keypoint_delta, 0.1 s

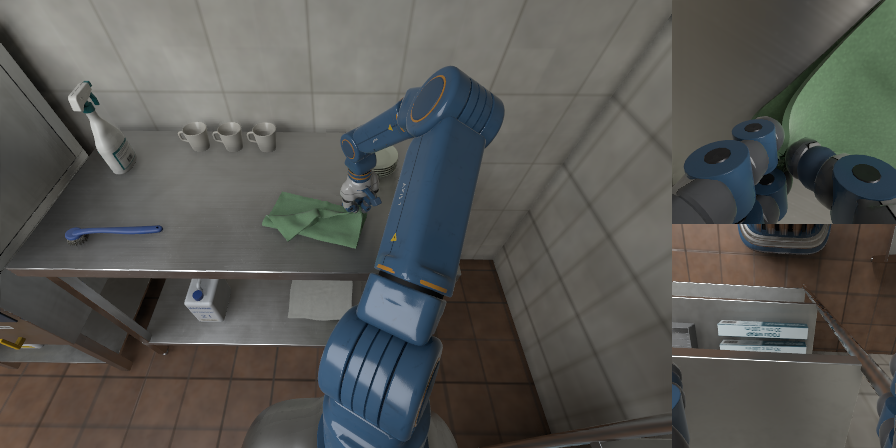R 399 535 -70, 0 100 0, 2 0 100, 115, tips 0 -72 116, 15 70 117, -15 70 117. L 64 673 596, 4 100 3, -84 5 -53, 0, tips 0 13 117, 15 -9 120, -16 -6 119. Camera 1635, 0 79 62, 100 0 0

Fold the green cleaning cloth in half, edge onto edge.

R500500500 L499500500501501501501500501t500499500i499501499m501497501
